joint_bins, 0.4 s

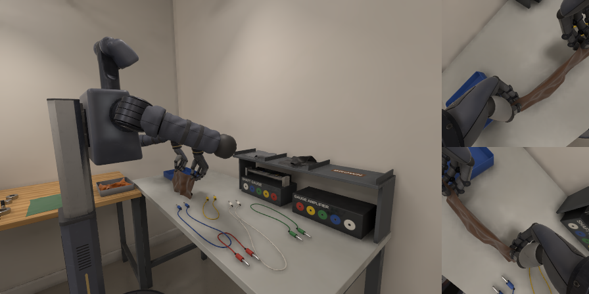R joints 65 26 -83 108 63 -86 74, 404 -14 105, -52 2 -86, 85 15 -51, 0, tips 16 43 123, 21 56 126, 4 52 125, -13 49 121, -27 51 109. L joints 41 48 -52 116 61 -92 44, 410 188 104, -51 1 -86, -84 20 51, 0, tips 16 -42 122, 20 -57 125, 4 -56 125, -13 -51 122, -28 -53 110. Torso joints 782. Base. Camera -144 -950 432, 61 77 -15, 78 -62 -2

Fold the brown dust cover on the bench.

131 127 124 116 123 138 120 0 128 128 128 128 128 128 128 128 128 128 128 128 128 128 128 131 121 125 114 121 134 120 0 128 128 128 128 128 128 128 128 128 128 128 128 128 128 128 127 128 128 128
